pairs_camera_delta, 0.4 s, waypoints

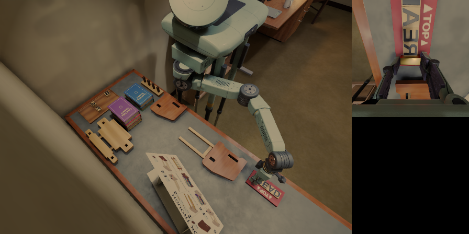R 423 311 928, -1 55 83, -67 61 -41, 47. Base. Camera 1004, -2 -53 -85

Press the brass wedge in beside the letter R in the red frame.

position x=+1 y=-1 z=+0 rotation rx=-1.9 ry=-1.3 rz=+1.2 grip=-11 | base forward=+0 left=+0 turn_left=+0.0
